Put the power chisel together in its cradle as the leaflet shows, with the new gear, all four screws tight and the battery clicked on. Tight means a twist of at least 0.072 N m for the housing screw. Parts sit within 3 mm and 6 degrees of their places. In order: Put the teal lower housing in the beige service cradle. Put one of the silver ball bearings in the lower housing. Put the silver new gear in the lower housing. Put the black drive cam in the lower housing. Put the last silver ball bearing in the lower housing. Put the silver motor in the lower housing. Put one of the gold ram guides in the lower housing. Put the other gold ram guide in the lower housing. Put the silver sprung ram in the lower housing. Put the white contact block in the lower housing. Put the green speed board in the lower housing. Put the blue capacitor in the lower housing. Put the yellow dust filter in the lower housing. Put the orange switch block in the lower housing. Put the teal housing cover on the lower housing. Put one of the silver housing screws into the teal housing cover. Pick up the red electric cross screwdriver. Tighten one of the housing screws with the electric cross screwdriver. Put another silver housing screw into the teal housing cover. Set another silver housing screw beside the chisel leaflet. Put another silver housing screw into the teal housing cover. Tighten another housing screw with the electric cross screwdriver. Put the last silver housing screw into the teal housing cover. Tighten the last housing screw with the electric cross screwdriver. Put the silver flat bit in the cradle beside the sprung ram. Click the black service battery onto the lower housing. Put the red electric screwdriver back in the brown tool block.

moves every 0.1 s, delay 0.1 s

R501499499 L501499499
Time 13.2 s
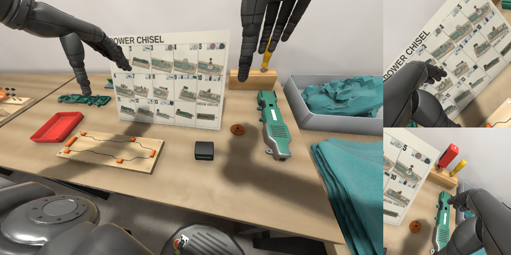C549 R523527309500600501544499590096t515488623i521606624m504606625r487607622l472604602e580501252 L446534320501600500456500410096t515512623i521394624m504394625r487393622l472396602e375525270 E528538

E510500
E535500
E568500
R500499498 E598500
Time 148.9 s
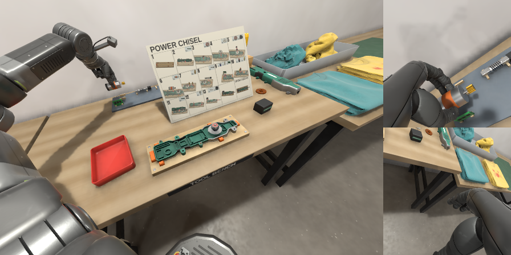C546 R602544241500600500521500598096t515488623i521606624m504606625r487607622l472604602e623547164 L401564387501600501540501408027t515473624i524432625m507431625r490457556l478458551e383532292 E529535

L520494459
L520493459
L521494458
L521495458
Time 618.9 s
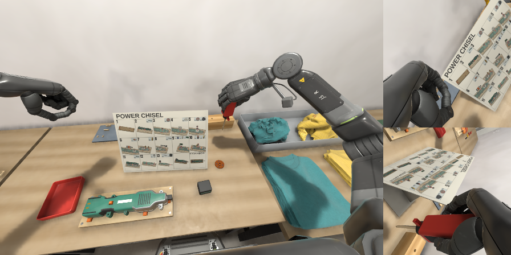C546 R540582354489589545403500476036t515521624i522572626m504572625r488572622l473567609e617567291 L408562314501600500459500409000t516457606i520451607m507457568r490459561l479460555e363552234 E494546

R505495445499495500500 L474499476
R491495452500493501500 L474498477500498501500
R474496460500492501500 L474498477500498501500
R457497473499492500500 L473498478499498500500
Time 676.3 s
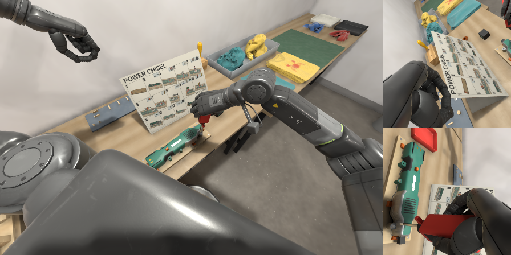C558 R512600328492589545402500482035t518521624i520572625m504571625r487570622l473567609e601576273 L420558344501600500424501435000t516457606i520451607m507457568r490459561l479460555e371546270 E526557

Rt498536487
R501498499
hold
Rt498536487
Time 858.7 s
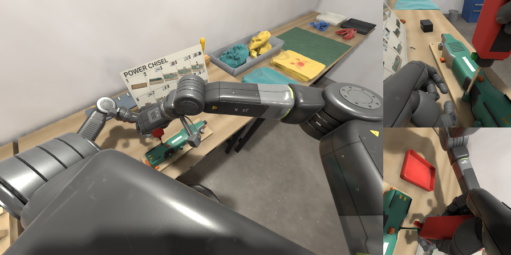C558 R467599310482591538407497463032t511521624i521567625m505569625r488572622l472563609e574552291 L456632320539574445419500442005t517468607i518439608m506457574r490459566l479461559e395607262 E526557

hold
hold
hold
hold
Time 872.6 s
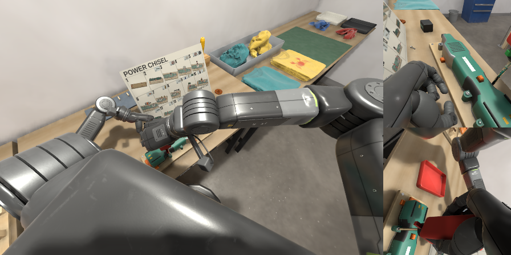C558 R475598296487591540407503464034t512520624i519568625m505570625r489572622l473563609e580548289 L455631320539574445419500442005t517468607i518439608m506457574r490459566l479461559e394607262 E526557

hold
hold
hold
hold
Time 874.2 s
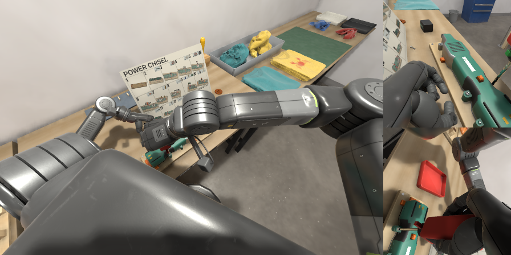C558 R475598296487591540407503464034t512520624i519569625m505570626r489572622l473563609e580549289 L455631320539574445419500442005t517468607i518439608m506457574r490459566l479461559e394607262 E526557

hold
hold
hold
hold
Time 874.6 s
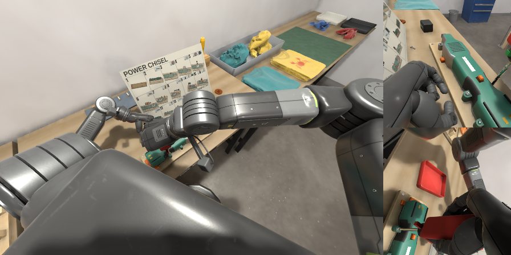C558 R475598296487591540407503464035t511520624i519569625m505570625r489572622l473563609e580549289 L455631320539574445419500442005t517468607i518439608m506457574r490459566l479461559e394607262 E526557

hold
R502504501t510541485i500479494r500495499
Re499508500
hold
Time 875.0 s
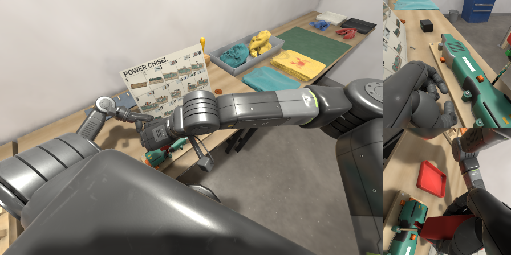C558 R475598296487591540407503463035t511520624i518569625m505570625r489572622l473563609e580550289 L455632320539574445419500442005t517468607i518439608m506457574r490459566l479461559e394607262 E526557

hold
hold
hold
hold
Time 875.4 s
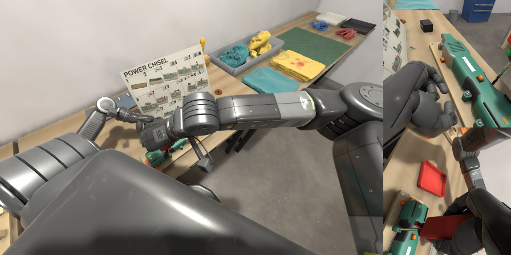C558 R475599296487591540407503464035t512520624i518569626m505570625r489572622l473563609e580551289 L455632320539574445419500441005t517468607i518439608m506457574r490459566l479461559e394607262 E526557

hold
hold
hold
R502504502
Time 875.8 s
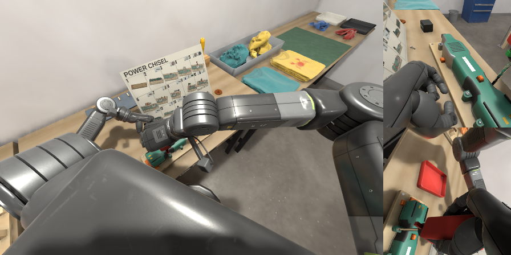C558 R475599296487591540407503463035t512520624i518569626m505570625r489572622l473563609e580551289 L455632320539574445419500442005t517468607i518439608m506457574r490459566l479461559e394607262 E526557

hold
hold
hold
hold
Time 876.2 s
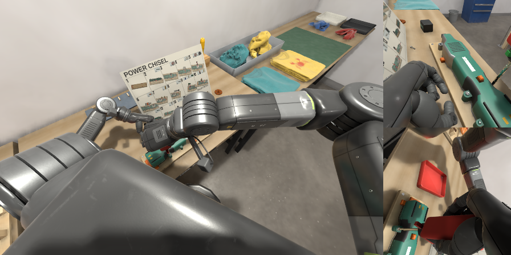C558 R475599296487591540407503463035t512520624i518569626m505570625r489572622l473563609e580551289 L455632320539574445419500442005t517468607i518439608m506457574r490459566l479461559e394607262 E526557

hold
R502499502
R502494502
R501489502
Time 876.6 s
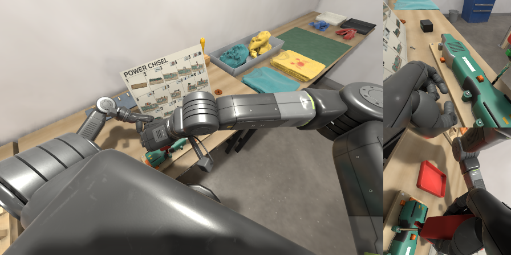C558 R475598296488591540407504464035t514520625i518570626m505570625r489571622l473563609e580550289 L455632320539574445419500442005t517468607i518439608m506457574r490459566l479461559e394607262 E526557

R499484500t504541485i502477492m500487495r499497499
R500481499t501541485l499500500
R502481499
R503483499
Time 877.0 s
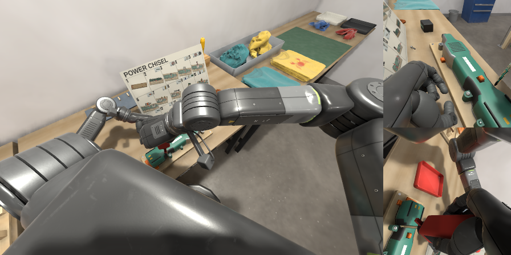C558 R475593296488591540407503464035t517520625i519570626m505570625r488570622l473563609e580547289 L456632320539574445419500442005t517468607i518439608m506457574r490459566l479461559e395607261 E526557

R502487499t500541485i500476492e499487500 Le500501500
hold
R501497500t499541485 L501499500
hold
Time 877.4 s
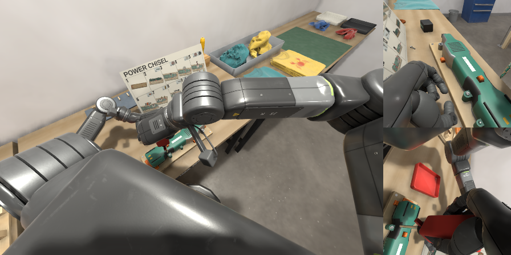C558 R475589296487591540407503464035t516520625i518570626m505570625r488570622l473563609e581543289 L456632320539574445419500442005t517468607i518439608m506457574r490459566l479461559e395607261 E526557

hold
R511498506
R521498513500501500500
R529498521t499540485r501497500
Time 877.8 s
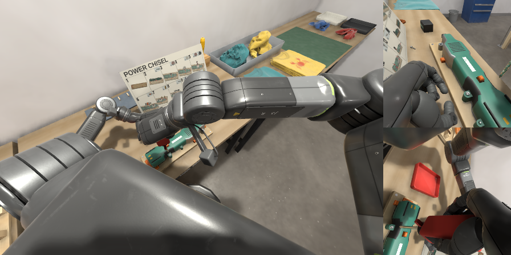C558 R478589298488591540407503464035t515520625i518570626m505570625r488571622l473563609e585544287 L456632320539574445419500442005t517468607i518439608m506457574r490459566l479461559e395607261 E526557

R533497526500502500500
R536497530
R537497530500502500500
R536498528
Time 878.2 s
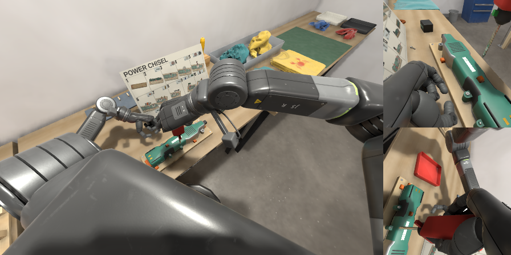C558 R491588309488591540406503466035t513520624i518570626m505571626r489572623l472564609e595548282 L456632320539574445419500442005t517468607i518439608m506457574r490459566l479461559e394607261 E526557

R536498527501502500500
R537500527501502500500r500495499l502499500
R536501527500502500500
R532504526500502500500
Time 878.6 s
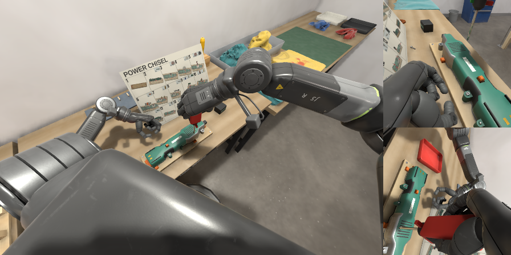C558 R506588321489591541405503469035t512520624i518570626m505571626r489572623l473564609e602551277 L455632320539574445419500442005t517468607i518439608m506457574r490459566l479461559e394607261 E526557

R526508523
R517512514500501500500
R507513505
R501509499
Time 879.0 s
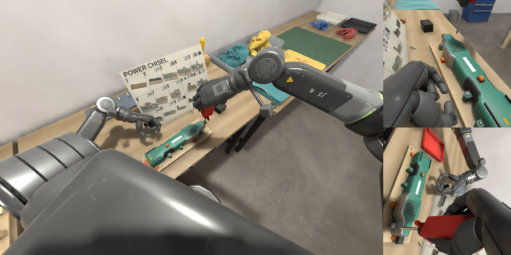C558 R514593329489591540405502470035t512520624i518570626m505571626r489572622l473564609e604555275 L455632320539574445419500442005t517468607i518439608m506457574r490459566l479461559e394607261 E526557

Rt500540485
hold
R501498499
hold
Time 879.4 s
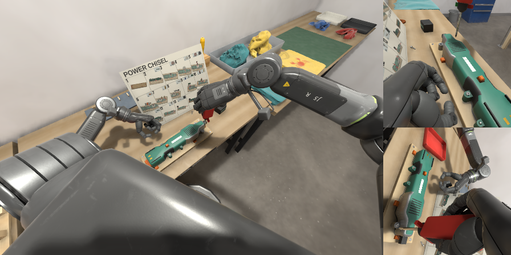C558 R515594329490591541405502470035t512520624i518570626m505571626r489572622l473564609e604556275 L455632320539574445419500442005t517468607i518439608m506457574r490459566l479461559e394607261 E526557

hold
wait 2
R500497498
hold
hold
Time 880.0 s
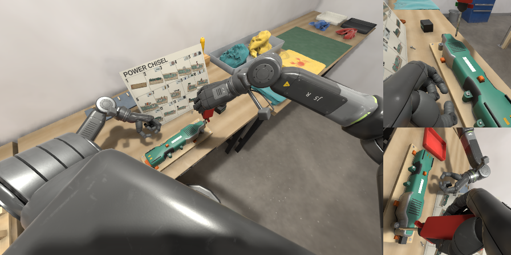C558 R514594329490591541405502470035t512520624i518570626m505571626r489572622l473564609e604555275 L455632320539574445419500442005t517468607i518439608m506457574r490459566l479461559e394607261 E526557

hold
R498500498
R495502496
R494504496
R496504496
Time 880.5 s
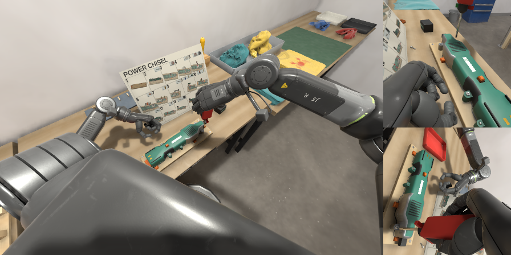C558 R513595328490591541405502470035t512520624i518570626m505571626r489572622l473564609e604556276 L455632320539574445419500442005t517468607i518439608m506457574r490459566l479461559e394607261 E526557

hold
hold
hold
R501500500
R501502500
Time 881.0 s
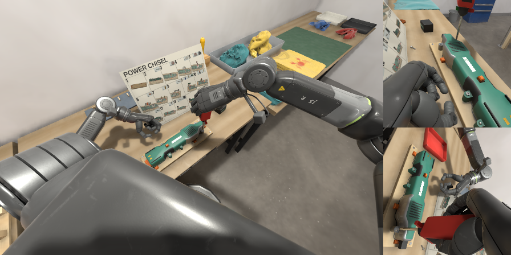C558 R512596328490591541405502470035t512520624i518570626m505571626r489572622l473564609e603556276 L455632320539574445419500442005t517468607i518439608m506457574r490459566l479461559e394607261 E526557

R500503499
R500502499
hold
hold
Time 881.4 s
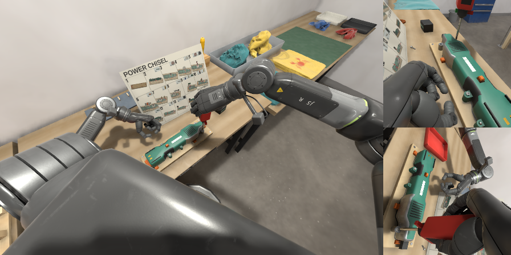C558 R512598328490591541405502470035t511520624i518570626m505571625r489572622l473564609e603557276 L455632320539574445419500442005t517468607i518439608m506457574r490459566l479461559e394607261 E526557

hold
R502500500
R503500500
hold
R503501499
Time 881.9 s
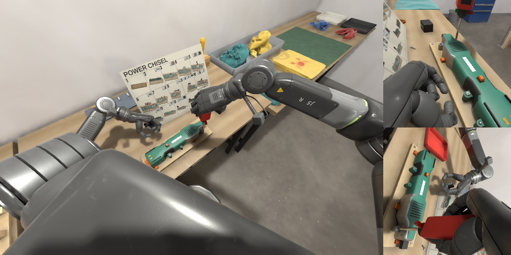C558 R512598328489591541405502470035t511520624i518570626m505571625r489572622l473564609e604557276 L455632320539574445419500442005t517468607i518439608m506457574r490459566l479461559e394607262 E526557

hold
hold
hold
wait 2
R501501499
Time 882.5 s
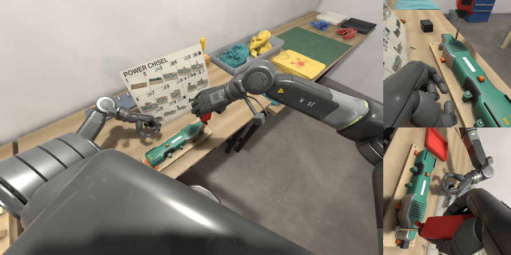C558 R513598328489591541405502470035t511520624i518570626m505571625r489572622l473564609e604558276 L455632320539574445419500442005t517468607i518439608m506457574r490459566l479461559e394607262 E526557

hold
R501502499
hold
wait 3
R502503499
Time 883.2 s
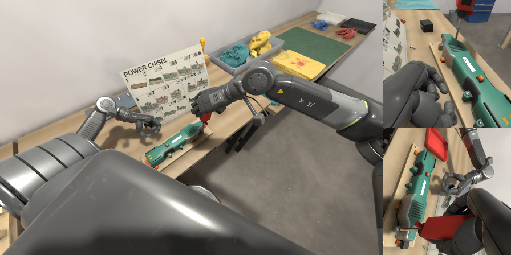C558 R512598328489591541405502470035t510520624i518569625m505571625r489572622l473564609e604558276 L455632320539574445419500442005t517468607i518439608m506457574r490459566l479461559e394607262 E526557

Rt504541486r499495499
hold
hold
hold
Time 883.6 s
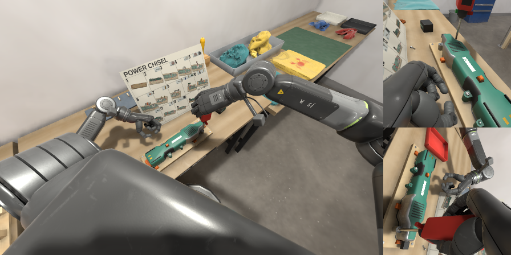C558 R513599327489591541405502470035t510519624i518569625m505570625r488572622l473564609e604558276 L455632320539574445419500442005t517468607i518439608m506457574r490459566l479461559e394607262 E526557

hold
hold
Rt509542486i502480494l501499500
hold
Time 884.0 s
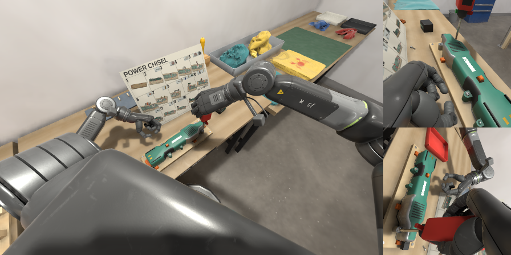C558 R513599327489591541405502470035t507518624i518568625m505570625r487572622l473563609e604558276 L455632320539574445419500442005t517468607i518439608m506457574r490459566l479461559e394607262 E526557

R502503501
hold
R501503500
Rt509542486i499480493m499488497l499500500
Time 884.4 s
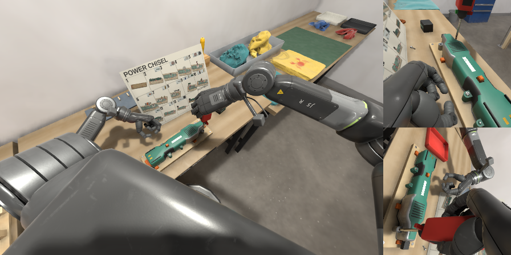C558 R512599328489591541405502470035t509518624i520567625m506570625r487572622l473563609e604558276 L455632320539574445419500442005t517468607i518439608m506457574r490459566l479461559e394607262 E526557

hold
hold
Rt510543485m500488496r501495499
hold
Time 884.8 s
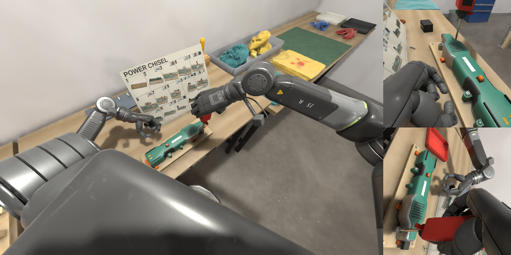C558 R512599327489591541405502470036t509518624i519568625m505570625r487572623l472563609e604558276 L455632320539574445419500442005t517468607i518439608m506457574r490459566l479461559e394607262 E526557

hold
hold
hold
Rt512542485
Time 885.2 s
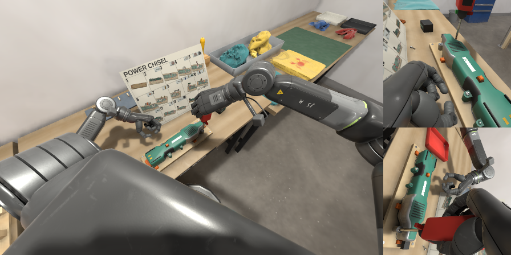C558 R512599327489590541405502470036t509518624i519568625m506570625r488572622l472563609e604558276 L455632320539574445419500442005t517468607i518439608m506457574r490459566l479461559e394607262 E526557

R501504500
hold
hold
hold
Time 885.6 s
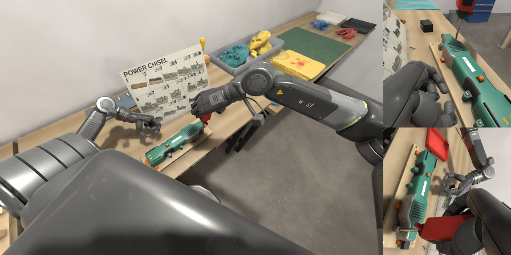C558 R512599327489590541405503470036t510519624i519569625m506570625r488572622l472563609e604558276 L455632320539574445419500442005t517468607i518439608m506457574r490459566l479461559e394607262 E526557

hold
hold
hold
hold
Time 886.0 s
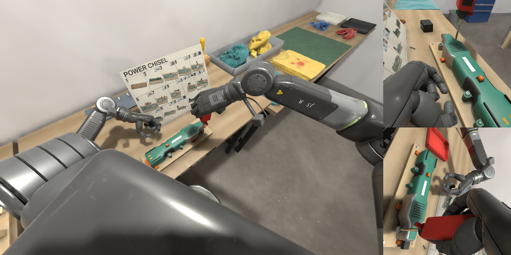C558 R512599327489590541405503470036t510519624i519569625m506571625r488572623l472563609e604558276 L455632320539574445419500442005t517468607i518439608m506457574r490459566l479461559e394607262 E526557

hold
R502504501
R502503501
hold
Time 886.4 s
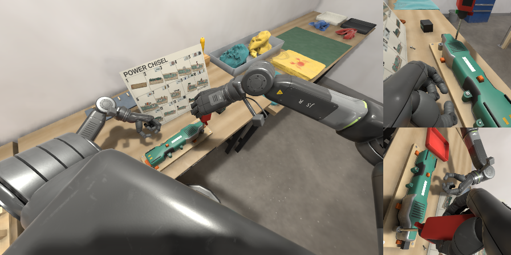C558 R512599327489590541405503470036t510519624i519569625m506571625r488573623l472563609e604558276 L455632320539574445419500442005t517468607i518439608m506457574r490459566l479461559e394607262 E526557

hold
hold
R501503500
hold
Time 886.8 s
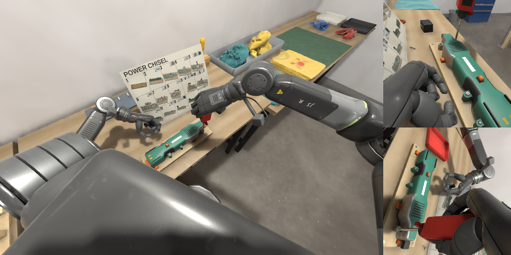C558 R512599328489590541405503470036t511519624i519569625m506571625r488572623l472563609e604558276 L455632320539574445419500442005t517468607i518439608m506457574r490459566l479461559e394607262 E526557

hold
hold
hold
hold
